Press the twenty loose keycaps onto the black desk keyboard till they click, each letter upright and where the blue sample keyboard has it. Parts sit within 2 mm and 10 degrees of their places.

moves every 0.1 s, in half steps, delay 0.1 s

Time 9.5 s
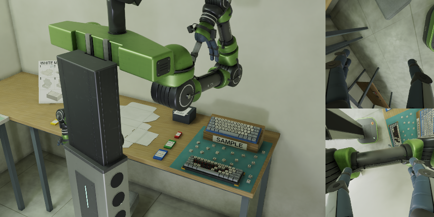C528 R540620564500600500568500573126t500425646i512574647m488574647e570646599 L367781647471593522548534419126t500575645i512426647m488426647e439727593

R498444499e500446500 L500444500e500446500
R499446497e500448500 L500446500e500446500
R499446497e500446500 L498446499e500446500
R499446497e500448500 L499446497e500446500
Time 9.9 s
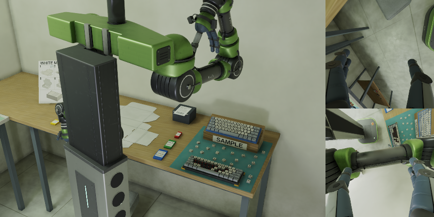C528 R540611564500600500568500573126t500425646i512574647m488574647e570637599 L367772647471593522548534419126t500575645i512426647m488426647e439718593

R499444497e500446500 L499444497e500446500
R498444496e500446500 L499444497e500446500
R498446496e500446500 L499446497e500446500
R498446496e500448500 L499446497e500446500
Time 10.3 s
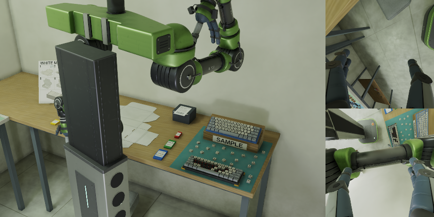C528 R540603564500600500568500573126t500425646i512574647m488574647e570629599 L367763647471593522548534419126t500575645i512426647m488426647e439710593

R499446497e500448500 L498446499e500446500
R499446497e500448500 L498446499e500446500
R499446497e500448500 L498446499e500446500
R499448497e500450500 L499448497e500446500
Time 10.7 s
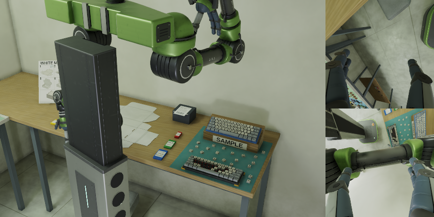C528 R540594564500600500568500573126t500425646i512574647m488574647e570620599 L367755647471593522548534419126t500575645i512426647m488426647e439701593

R498448496e500448500 L499446497e500446500
R498450496e500452500 L499450497e500446500
R498456496e498458499 L499456497e500446500
R499464497e499468497 L498466499e500454500
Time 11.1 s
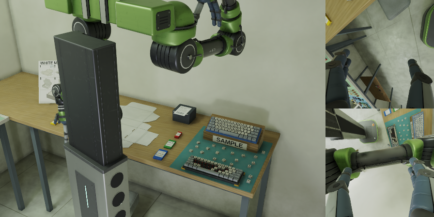C528 R540586564500600500568500573126t500425646i512574647m488574647e570612599 L367746647471593522548534419126t500575645i512426647m488426647e439692593

R499476497 L500476500e500468500
R499486497
L501492498
L499496497
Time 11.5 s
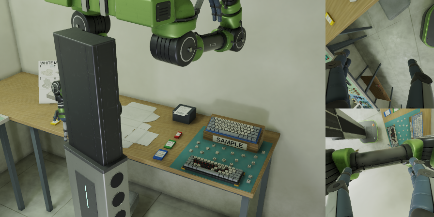C528 R540582564500600500568500573126t500425646i512574647m488574647e569607599 L367743647471593522548534419126t500575645i512426647m488426647e439686593

hold
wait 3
R499500494497500501500
R500502493494500501500
R499506490491500504500
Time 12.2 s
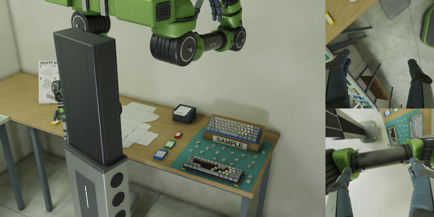C528 R540582564500600500568500573126t500425646i512574647m488574647e569607599 L367743647471593522548534419126t500575645i512426647m488426647e439686593

R499508490488500504500
R499510487483502504500
R499510483480502506500
R500512481475502506500
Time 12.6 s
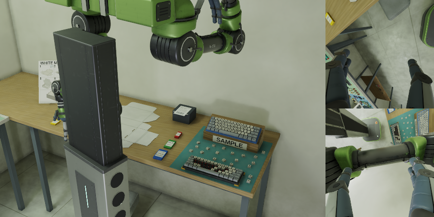C528 R540583563498600493568506573126t500425646i512574647m488574647e569610599 L367743647471593522548534419126t500575645i512426647m488426647e439686593

R499512478471500508500
R503514476467500507500
R503512473462500507500
R505512473460498508500
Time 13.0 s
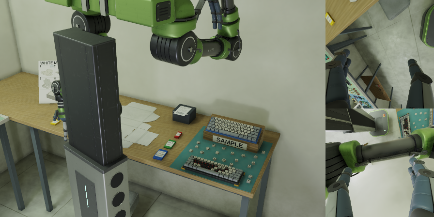C528 R540585560494597478568520571126t500425646i512574647m488574647e566618599 L367743647471593522548534419126t500575645i512426647m488426647e439686593

R506510471455498507500
R509510470451496507500
R512508470449494506500
R514504471445492505500
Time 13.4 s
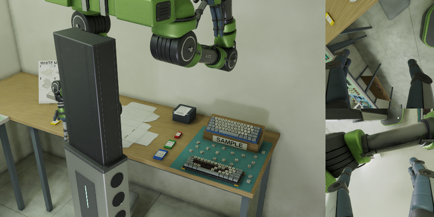C528 R541587555490589455566539564126t500425646i512574647m488574647e562630597 L367743647471593522548534419126t500575645i512426647m488426647e439686593

R518502471443490504500
R523498474439486504500
R528496478437484503500
R534494484432480502500
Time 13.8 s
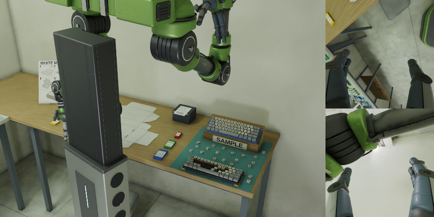C528 R544587550491570430562560551126t500425646i512574647m488574647e555644592 L367743647471593522548534419126t500575645i512426647m488426647e439686593

R539494491431476501500
R545494500431470501500
R549494509429466500500
R555496518429462500500
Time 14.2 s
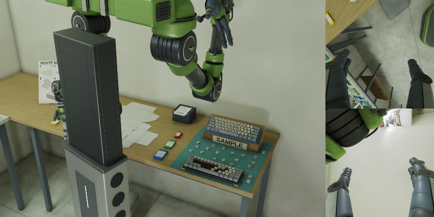C528 R550585548500539408556577532126t500425646i512574647m488574647e546659584 L367743647471593522548534419126t500575645i512426647m488426647e439686593

R557502529428456502500
R562508541428452502500
R564518552429446505500
R564530564430442506500
